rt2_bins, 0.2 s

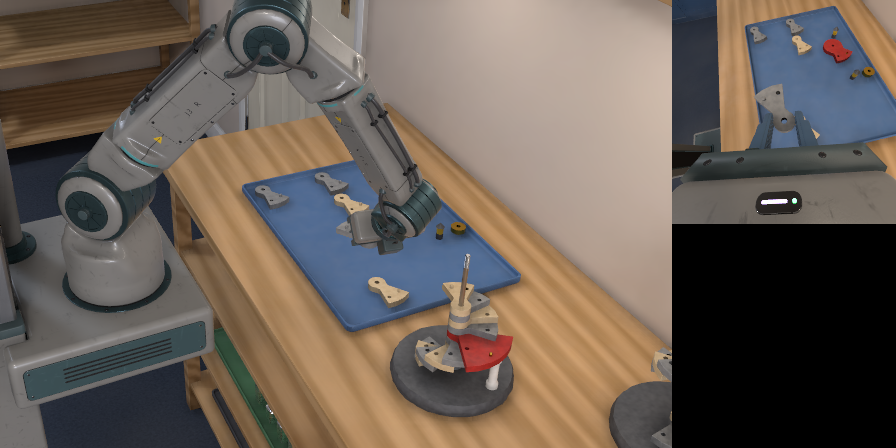R 472 -64 148, 13 69 -71, 98 -18 0, 30. Base. Camera -186 -1152 1024, 40 73 -56, 89 -46 3

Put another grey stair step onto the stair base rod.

0 130 110 154 127 128 123 205 128 128 128
